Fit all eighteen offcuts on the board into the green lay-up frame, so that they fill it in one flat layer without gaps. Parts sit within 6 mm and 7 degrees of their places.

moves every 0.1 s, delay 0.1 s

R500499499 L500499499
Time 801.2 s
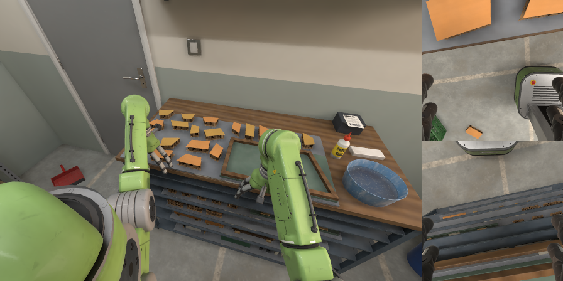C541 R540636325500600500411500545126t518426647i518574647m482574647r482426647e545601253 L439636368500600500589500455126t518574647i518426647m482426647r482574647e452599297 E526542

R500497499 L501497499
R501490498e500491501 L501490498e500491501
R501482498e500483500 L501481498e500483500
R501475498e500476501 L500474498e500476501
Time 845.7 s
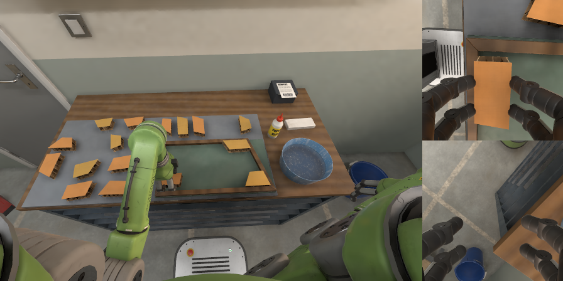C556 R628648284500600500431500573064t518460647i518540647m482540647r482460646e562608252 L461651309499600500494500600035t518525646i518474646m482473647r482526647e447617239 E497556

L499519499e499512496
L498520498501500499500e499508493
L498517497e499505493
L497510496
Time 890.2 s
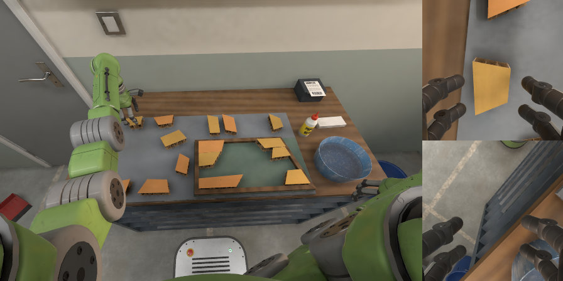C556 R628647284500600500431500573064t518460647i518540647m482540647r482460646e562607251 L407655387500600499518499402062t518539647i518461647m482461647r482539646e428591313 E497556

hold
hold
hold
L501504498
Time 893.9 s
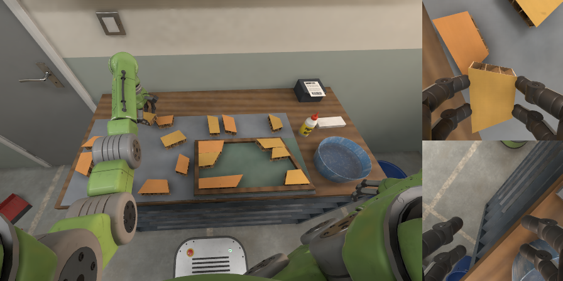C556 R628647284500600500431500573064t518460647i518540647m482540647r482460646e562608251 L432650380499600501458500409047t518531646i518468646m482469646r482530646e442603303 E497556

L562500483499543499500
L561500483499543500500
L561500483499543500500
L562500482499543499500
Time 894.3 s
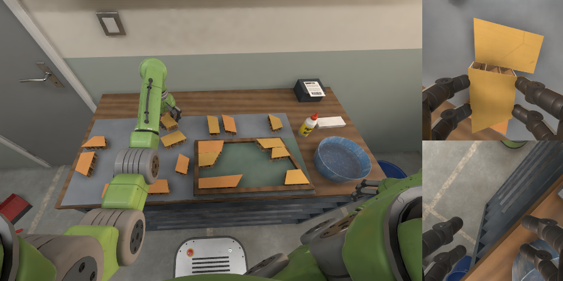C556 R628647284500600500431500573064t518460647i518540647m482540647r482460646e562608251 L458650373499600501413500450047t518531646i518468646m482469646r482530646e454608298 E497556

L562500482499543499500
L561500483499542500500
L560500483499542500500
L560499483500543499500
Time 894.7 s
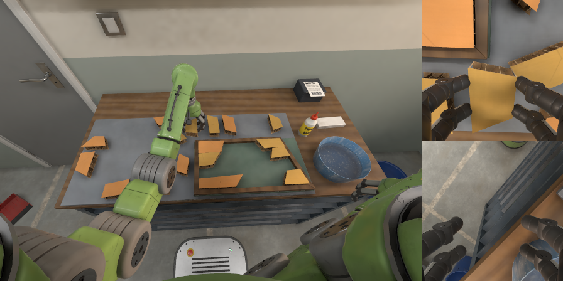C556 R627647284500600500431500573064t518460647i518540647m482540647r482460646e562608252 L484650366499600500401499510047t518531646i518468646m482469646r482530646e465610295 E497556

L560499482500543499500
L560499482500542499500
L560499483500542500500
L560499483500542500500
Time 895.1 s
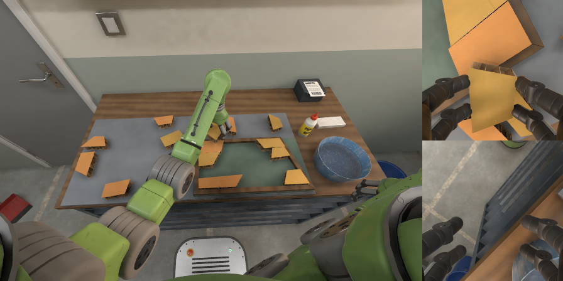C556 R627647284500600500431500573064t518460647i518540647m482540647r482460646e562608251 L509650359499600500425499566047t518531646i518468646m482469646r482530646e477609293 E497556

L558499483500541499500
L555499484500539499500
L546499486500532499500
L534499489500525499500
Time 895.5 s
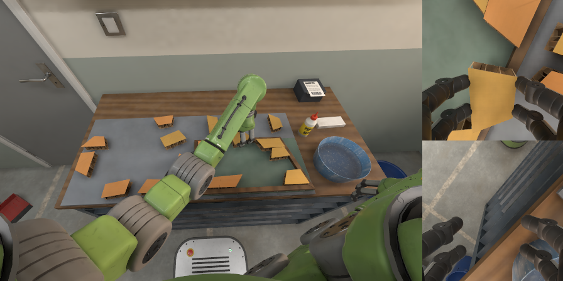C556 R627647284500600500431500573064t518460647i518540647m482540647r482460646e561608251 L531650353499600500468500595047t518531646i518468646m482469646r482530646e487607293 E497556

L520499493500515499500
L509499496500508499500
L502499498
hold
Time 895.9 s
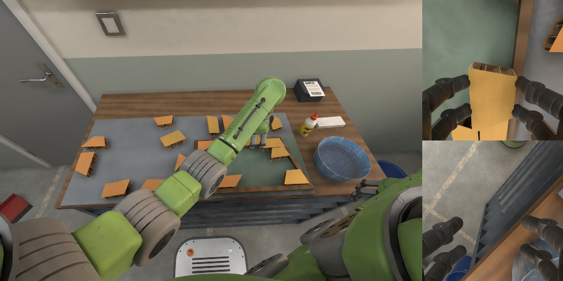C556 R627647284500600500431500573064t518460647i518540647m482540647r482460646e561608251 L541650350499600499494501600047t518531646i518468646m482469646r482530646e492604293 E497556

hold
hold
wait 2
L498499499
hold
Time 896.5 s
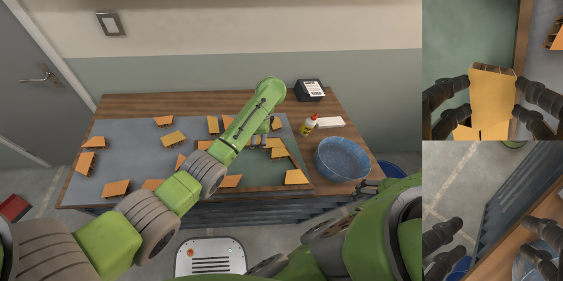C556 R627647284500600500431500573064t518460647i518540647m482540647r482460646e561608251 L542650350500600500494500600047t518531646i518468646m482469646r482530646e492604293 E497556

L498499499
hold
hold
L498502499
L498506499
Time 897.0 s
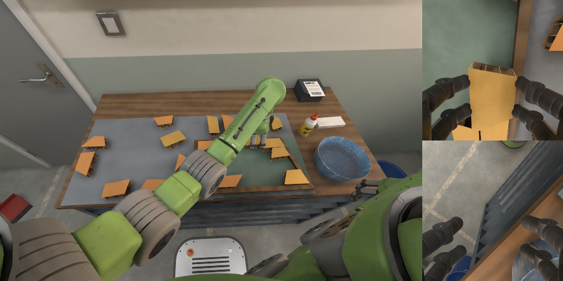C556 R627647284500600500431500573064t518460647i518540647m482540647r482460646e561608251 L541650350500600500494500600047t518531646i518468646m482469646r482530646e492604293 E497556

L498513499
L499518499
L499519500
L500516501
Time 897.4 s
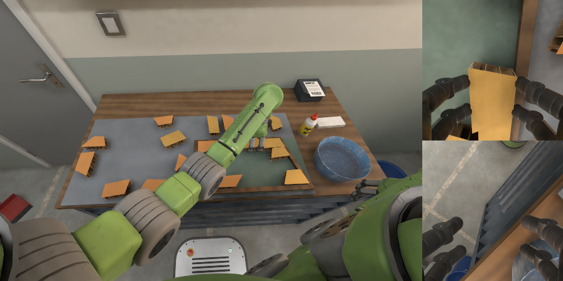C556 R627647284500600500431500573064t518460647i518540647m482540647r482460646e561608251 L541656350500600499494501600047t518531646i518468646m482469646r482530646e492606293 E497556

L501510502
L501505502t500493498i500510498m500509498r500490497
L500500502t500498500i500503500m500503500r500496500
L499500500t500501500i500499500m500499500r500501500
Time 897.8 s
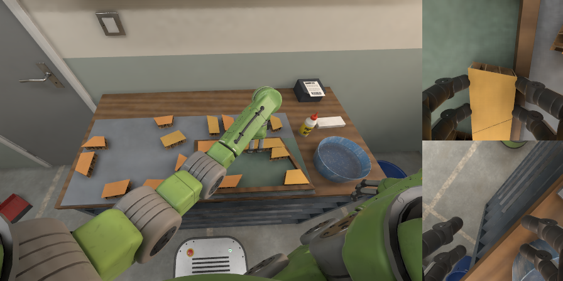C556 R627647284500600500431500573064t518460647i518540647m482540647r482460646e561608252 L542660352500600499494501600047t518531646i518467647m482468647r482530646e492606293 E497556

Lt500502500r500502500
Lt500502500i500499500m500499500r500503500
Lt500503500i500498500m500498500r500503500
Lt500504500i500496500m500496500r500504500
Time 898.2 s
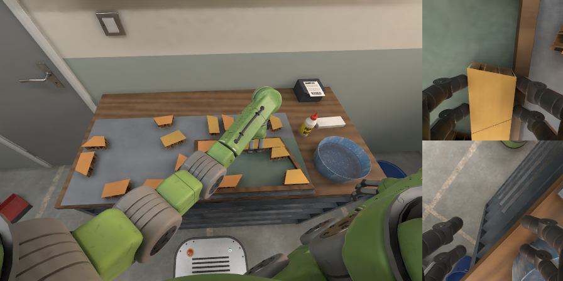C556 R627647284500600500431500573064t518460647i518540647m482540647r482460646e561608252 L542660352500600499494500600052t518533646i518465647m482466647r482533646e492606293 E497556

hold
Li500498500r500503500
hold
hold
Lr500501500
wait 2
L499494499
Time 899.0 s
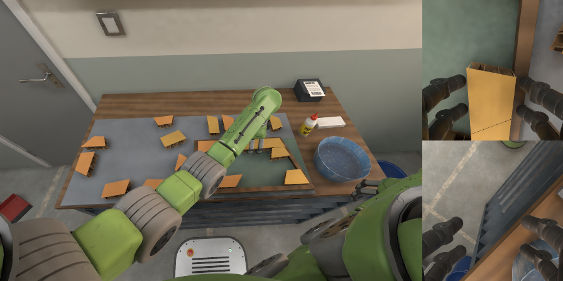C556 R627647284500600500431500573064t518460647i518540647m482540647r482460646e561608251 L542660352500600500494500600058t518536646i518463647m482463647r482537646e492606293 E497556

L499489499
L498484499501499500500
L496484500500497500500t500501500r500501500
L492488504500492500500
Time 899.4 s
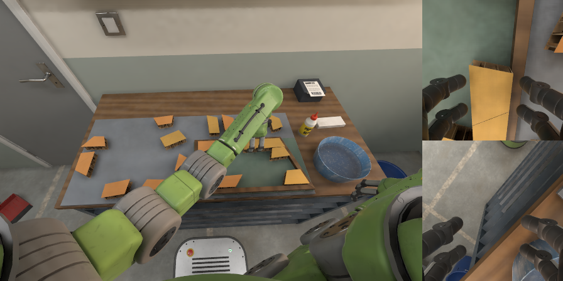C556 R627647284500600500431500573064t518460647i518540647m482540647r482460646e561608251 L541655352500600500492500600058t518537646i518463647m482463647r482537646e492605294 E497556

L486495508500485500500
L477499514500476500500
L470499519500468500500
L465499523500461500500e485498512
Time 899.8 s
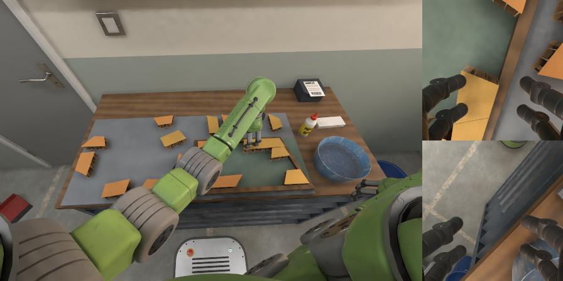C556 R627647284500600500431500573064t518460647i518540647m482540647r482460646e561608251 L533654358500600500461500592059t518537646i518463647m482463647r482537646e488604296 E497556

L463499525500458500500e484497513
L462499525500457500500e482495515
L462498525500457500500e483493514
L461499525500457500500
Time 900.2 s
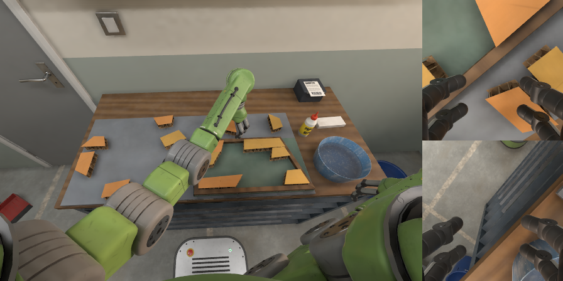C556 R627647284500600500431500573064t518460647i518540647m482540647r482460646e561608251 L518654369500600499414500552059t518537646i518463647m482463647r482537646e481603302 E497556

L462499525501459500500
L467499521501464500500
L473500517500470500500
L482501511500479500500
